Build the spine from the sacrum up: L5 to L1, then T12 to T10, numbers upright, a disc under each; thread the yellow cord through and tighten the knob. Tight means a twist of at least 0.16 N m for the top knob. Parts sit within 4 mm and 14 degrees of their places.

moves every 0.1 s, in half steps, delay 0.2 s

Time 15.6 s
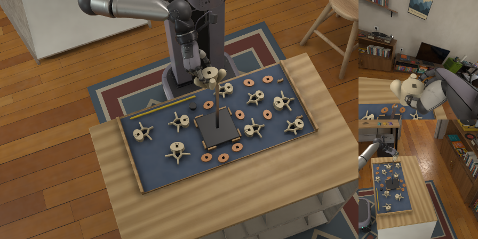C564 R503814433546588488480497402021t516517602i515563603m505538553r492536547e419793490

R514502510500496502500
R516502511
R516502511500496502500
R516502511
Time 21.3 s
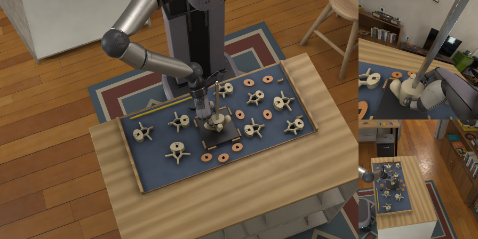C564 R509901436544589490485497401027t515512604i511565607m505538553r492536547e432820468

Rt498487500i501515498m500499506r500499504
Rt499490499i501511498m500500505r500499505
Rt499493499i501507499m500500504r500499504
Rr500499504
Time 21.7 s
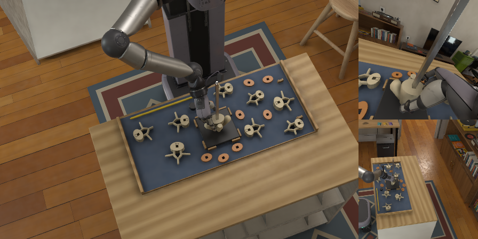C564 R509901436544589490485497401046t513499606i512579606m505537559r492535551e432820468

R500500502t499497499i500502499
R494492502500498500500i500501500
R484480499500496500500t500499500
R468464493500488500500
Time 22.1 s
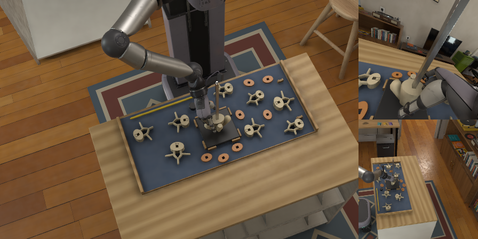C564 R509900436544589490485497401054t513494605i513584605m505537562r492534555e432820468

R451454480502480500500
R440466452502468498500
R434488422502460498500
R439516398502452496500
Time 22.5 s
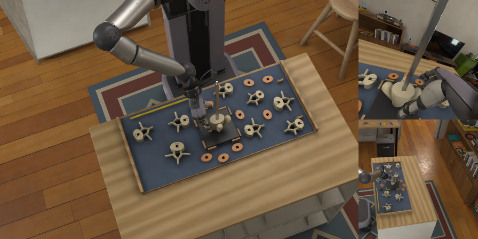C564 R503895434544590494492497400055t513493604i513585605m505537562r492534555e426817473

R446536388502452496500
R460544389502456498500
R473544399502462498500
R490544424502472498500
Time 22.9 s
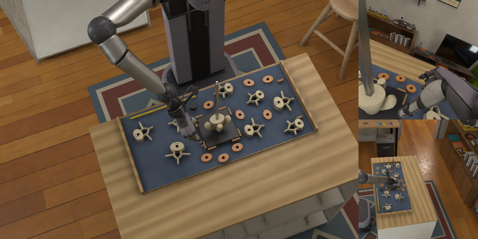C564 R494897419545589507516499401055t513493604i513585605m505537562r492534555e423814476

R504542448500480500500
R511536472500490500500
R512524488
R510514498
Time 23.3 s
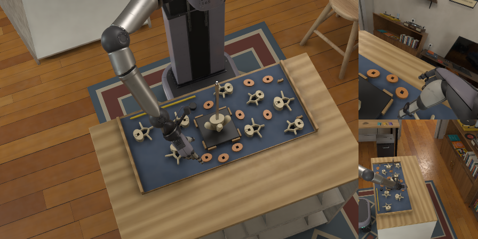C564 R492904407544588515532500405055t513493604i513585605m505537562r492534555e433816468

hold
hold
hold
hold
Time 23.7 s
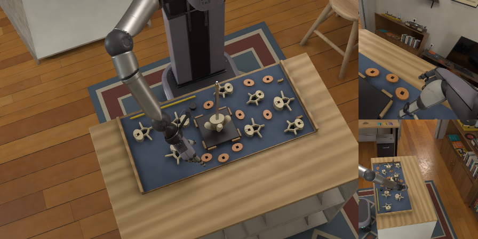C564 R493906406544588515533500405055t513493604i513585605m505537562r492534555e435818466

hold
hold
R504500502
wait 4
Rt504502501i500502499m500500501
Rt528519500i502511496m500499513r500499506
Rt547544490i506524487m498524538r499507528
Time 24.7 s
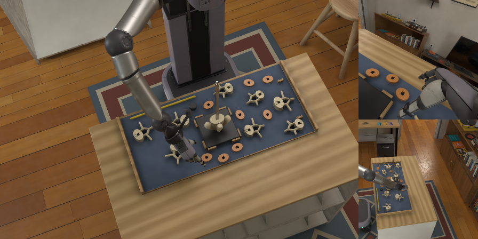C564 R493906406544588515533500405055t513493604i513585605m505537562r492534555e435818466

Rt544565473i507529481m498568537r496541545
Rt515573461i508525479m499586513r494579528
Rt491556466m501567490r495578502
Ri503507492m501531484
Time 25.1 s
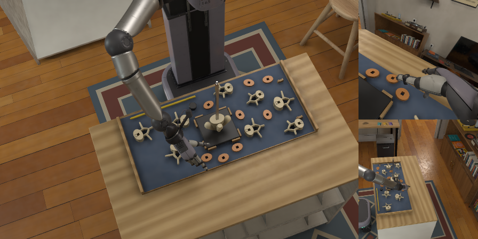C564 R493906406544588515533500405038t564542590i518609593m503576606r490552595e435818466

Rt491509495i500499500m500508494r499515489
Rt495496505i495482514m499484509r500497502
R500502502t493483510i492457522m499443513r502460514
Rt484472510i494436517m501418486r505426496
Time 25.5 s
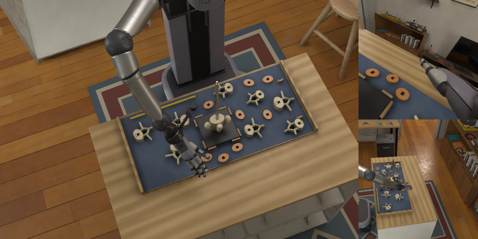C564 R493906406544588515533500405023t552584564i522616587m504624591r486616587e435818466

Rt475464501i497444505m502433463r506427466
Rt475468494i499468498m502468459r503457458
Rt484479495m501493478
Rt492490497i500497499
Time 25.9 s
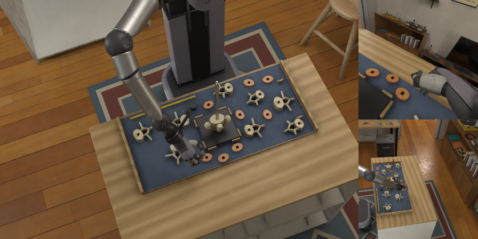C564 R493906406544588515533500405000t531554573i514548607m504539576r491537575e435819466

Rr500500495
R510512502t498499498
R522530507t499499499
R532544509t499499499
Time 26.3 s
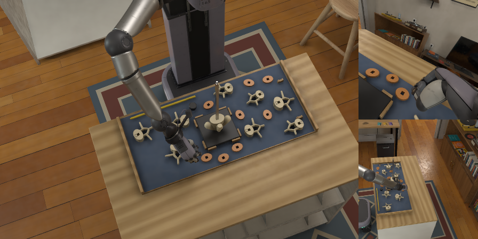C564 R493906406544588515533500405000t520538569i514541605m505537563r491534557e435819466

R532552509t499500499
R524548507t499500499
R514542506
R508530504t499500500
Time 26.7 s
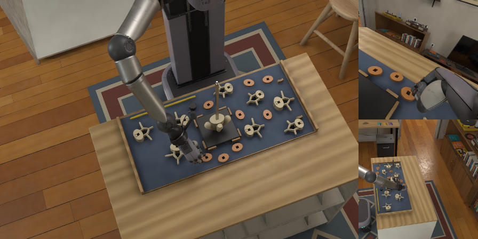C564 R497913407544588515533500405000t519537568i515540604m505537563r491534556e437824465

R506522504
R502514502
R498508502
R490504502
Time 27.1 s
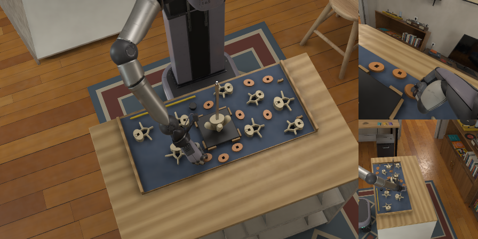C564 R498917408544588515533500405000t518537568i515539604m505537563r491534556e438829465

R482502501
R474502503
R470502503
R474502505i500502501
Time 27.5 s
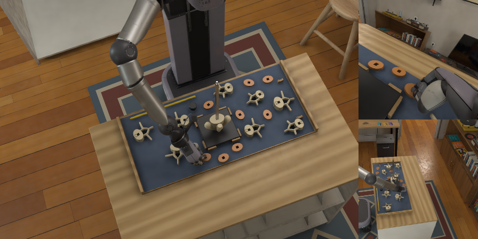C564 R497918408544588515533500405000t518537568i515539604m505537563r491534556e437830465

Ri500503501
hold
hold
Ri499501500
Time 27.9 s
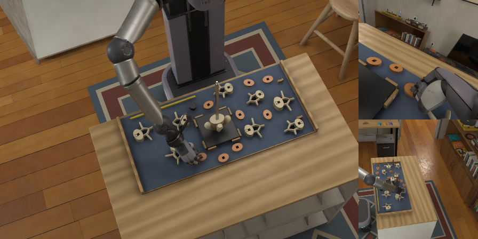C564 R493918408544588515533500405000t518537568i515541605m505537563r491534556e435829467

Ri499500500
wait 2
R502484500
R500464498500498500500
R492452494500496500500i500499500
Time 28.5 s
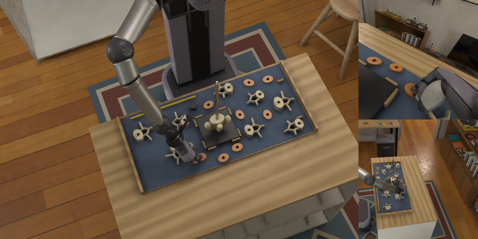C564 R493918408544588515533500405000t518537568i514541605m505537563r491534556e434829467

R482454491498496502500
R476466491498496502500
R476478491
R484492495500498502500
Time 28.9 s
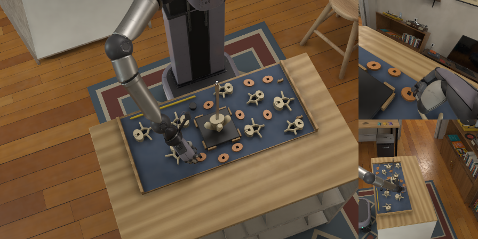C564 R492912407544589516534500406000t518537568i514540605m505537563r491534556e434823467

R494502498
hold
hold
hold
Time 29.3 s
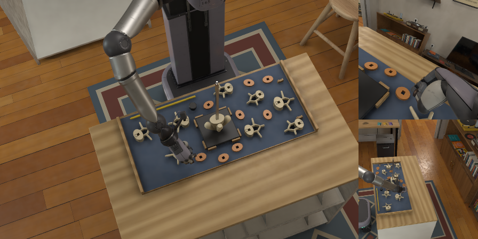C564 R488909406543589516535500406000t518537568i514540605m505537563r491534556e434821467

hold
Rt500501502i500503501
Rt499499514i498514503
Rt497484531i498532503
Rt495460533i498541499
Rt496457522i500536496
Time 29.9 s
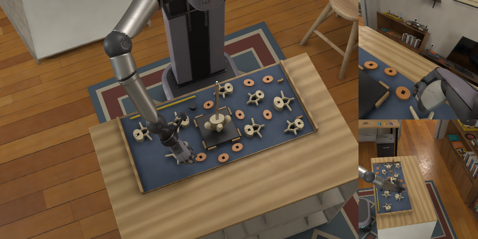C564 R489910406543589516535500406000t518537571i514544606m505537563r491534556e434821467

Rt498466507
hold
Rt500494498
Rt500498499
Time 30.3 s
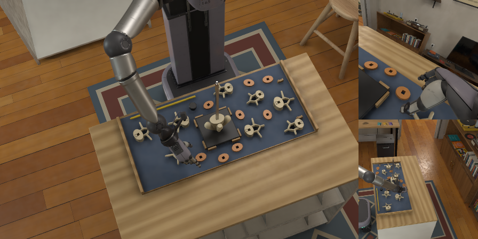C564 R489910406543589516535500406052t513496605i513584606m505537563r491534556e434821467

R504506502500498500500t500507500i500494499
R510518504500496500500t500512496i500488491
R516532507500492500500t500516490i500488490
R520540507500492500500t500513487i500490487
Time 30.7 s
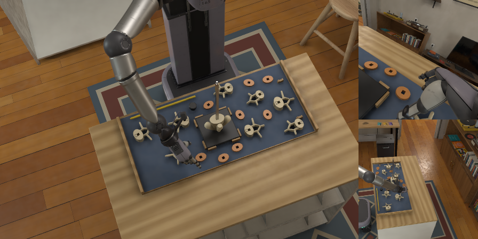C564 R489910406543589516535500406057t513492603i513585605m505537563r491534556e434821467

R522544509500492500500t500511490i500492493
R522544509t499504500i500494499m500500499r500500499
R520542511t499498500i500500499r501500500
R518538509t500505498i500496498
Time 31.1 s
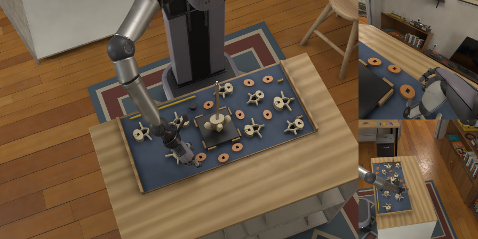C564 R491915407542589518539500408030t513510592i513568592m505537563r491534556e436826466

R514530508t500503497i500499498
R510520506m500500501
R506512504
R504506502r499500500
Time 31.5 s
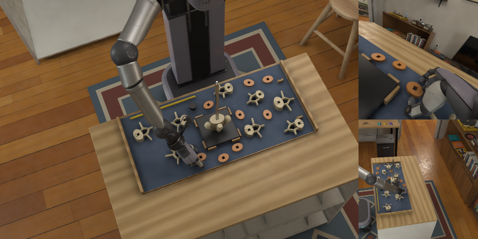C564 R494921408542589519540500408024t513514591i513565591m505537562r492534556e438831465

Rt501499500
hold
hold
hold
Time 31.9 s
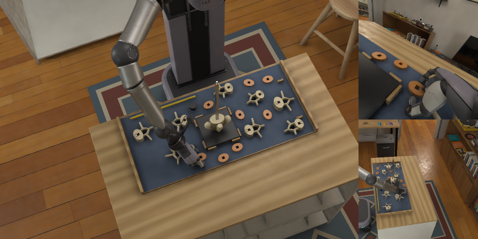C564 R494922408542589518540500408025t513514590i513565591m505537563r491534556e438832465

Rt501507500i501493500
R504504504t501510500i501495500m500500499
Rt501513497i502488496m500500498r500500498
R502502502t501519493i503482491m500500497
Rt501518493i503482491m500500497r500500497
R500500500t501514495i503485495m500500497
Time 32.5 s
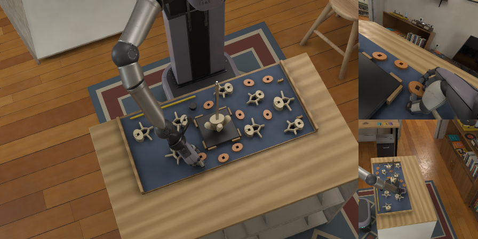C564 R495922409542589518540500408015t514521590i514560591m505537562r491534555e438832465

R500492500t501512495i502488496m500500497r500500498
R500482502t501510496i502490497r500500498
R500458508t501508496i501492497m500500497r500500498
R499434520498500500500r500500498
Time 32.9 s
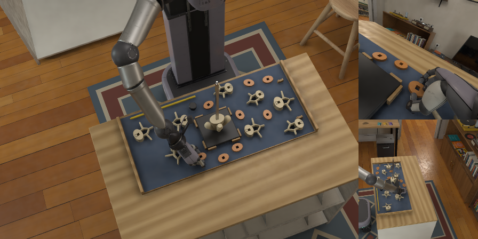C564 R495922409542589518540500408015t514521591i515559590m505537558r491534552e438832465

R495404538492500496500m500500498r500501498
R492380558484502491500m500500498r500501498
R493366578473502483500t500510497i501491497r500501498
R499362590463502475500t501512496i502488496m500501498r500501498
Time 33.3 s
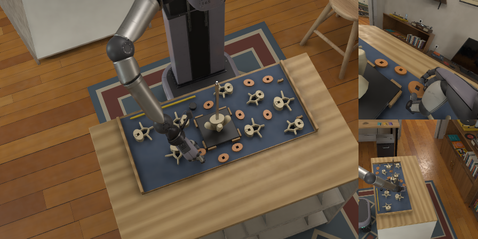C564 R494913411542589517540499408015t514520590i514559590m505537555r491534550e434824467

R503362594455502469500t501515494i502486494
R503364586453502468500t502517493i503484493r500501499
R502380568463504477500t502520491i503483491
R504400550t503522490i504481490
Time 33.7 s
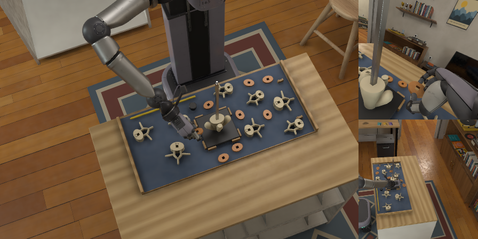C564 R493891423552585501537479410015t514520591i514558591m505538553r491535548e414822484

R509418540490502494500e470524565
R511426534t503524488i504479489
R511420532508502504500
R511410530518502511500
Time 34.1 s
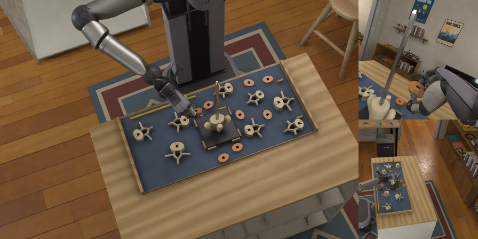C564 R494873432560579486532461414015t514521591i514558591m505538553r491536547e403829501

R515400533528500515500t503522489i503480490
R519386527537500521500
R525368517543500525500e526444433
R536364495543500525500i504481491e545432405
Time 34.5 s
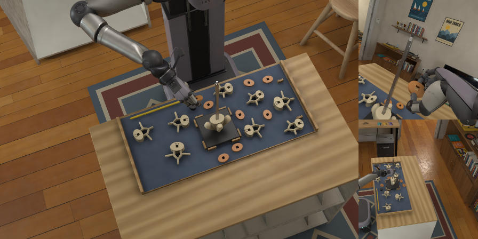C564 R495859436557582491531468411015t514521591i515558591m505538553r491536547e402829505

R545374475535500519500t502521489i503482492e561426400
R555404466526500513500e565430410
R559434466t502518491i503485493
R551462478506502504500t501513494i502489496m500501499r500501499
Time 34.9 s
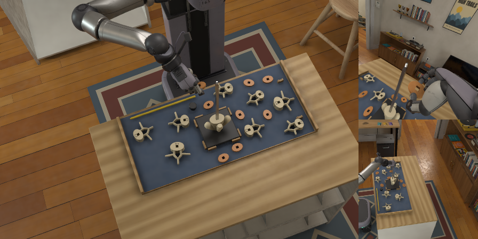C564 R498839437545589509533493406015t514520591i514558591m505538553r491536547e408819493

R536482491t501509496i501493498
R522494499m500500499
hold
Rm500499500
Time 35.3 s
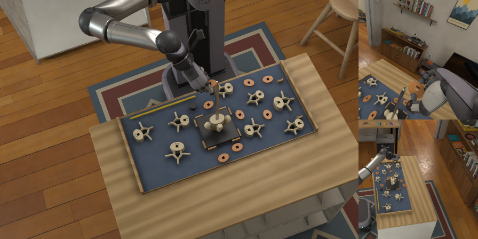C564 R506830432543589515533500406015t514520591i514558591m505538552r491537546e416812484

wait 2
R504502502
R506502506504500502500
R510502508506498504500
R512502510508498504500
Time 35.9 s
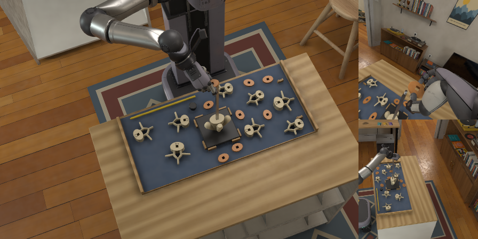C564 R507830432543589514533500406015t514520591i514558591m505538552r491537546e416811483

R514502510508498506500
R514504510508498506500
R514504510508498506500
R514506510508498506500
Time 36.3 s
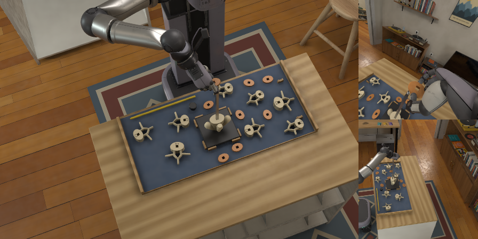C564 R509830434541590518534504406015t514520591i514558591m505538552r491537546e418810482

R514506510508500506500
R514506510508500506500
R510510508
R506514506
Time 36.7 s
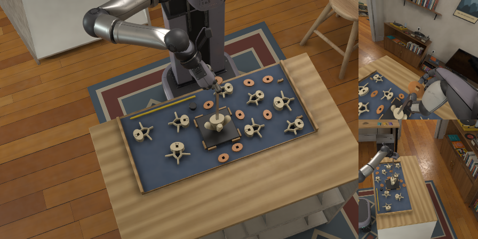C564 R510831435537590522534509406015t514520591i514558591m505538552r491537546e420808480

R502516504
R500516502
R500516502t501510496i502491497m500500501r500499501
R500514502
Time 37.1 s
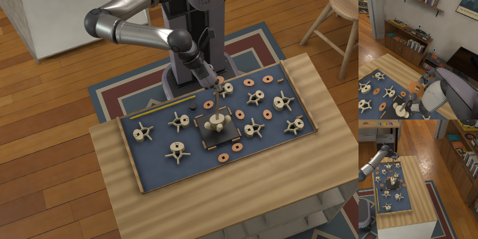C564 R511832436536590524534512407015t514520591i514558591m505538552r491537546e421808479

hold
hold
hold
hold
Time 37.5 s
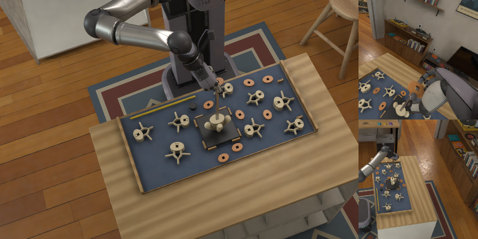C564 R511834436536590524534512407015t514520591i515558591m505538553r491536547e420809479

R504510502
R504520502
R504536502
R502550502
R500568500
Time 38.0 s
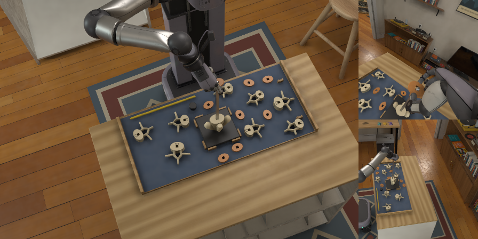C564 R511836436536590524534512407015t514520591i515558591m505538553r491536547e420809479

R500586498
R500610498
R500630500
R500644500i500492497
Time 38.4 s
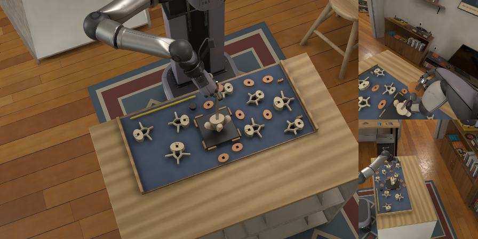C564 R511847436536590524534512407015t514520591i515558591m505538553r491536547e419812479

R500650498
R500652498e508544486
R500650498t500512495i501491497
R502640498t501514494i502490496
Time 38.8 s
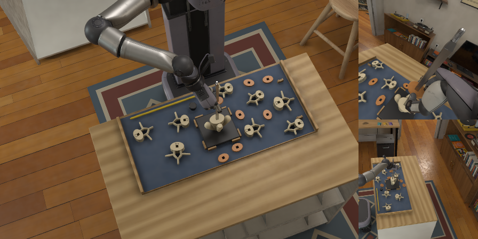C564 R511869436536590524534512407015t515520591i514558591m505538553r491536547e419817479

R502624500t501516493i502488495
R502598500t501518492i503486494
R502574500t501517493i502487495
R502548500t501518492i502486494
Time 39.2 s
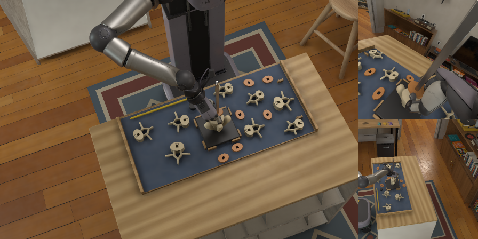C564 R511890436536590525534512407015t515520591i514557591m505538553r491536547e421824476

R502532500t501520491i502485493
R502520500t501521490i503483492
Rt501519491i503485493
Rt501521490i503484493
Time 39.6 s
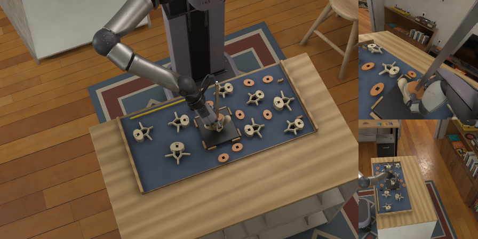C564 R511898436536590524534512407015t515520591i514557591m505538553r491536547e423827474

hold
hold
Rt501511496i502491497
R504502498t501500500i500499500
